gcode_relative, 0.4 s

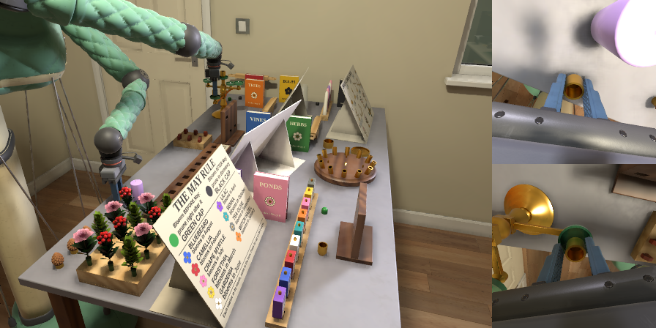R 818 310 171, 0 0 -100, -30 -95 0, 35. L 255 -237 23, 0 0 -100, -44 -90 0, 27. Base. Camera 208 -1458 750, 36 81 -47, 92 -40 0

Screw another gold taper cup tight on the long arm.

T1 G91 G1 X-0.3 Y-0.7 Z-0.1 A0.0 B0.0 C46.0 S34.7
T2 G91 G1 X0.0 Y0.0 Z0.0 A0.0 B0.0 C0.0 S17.1
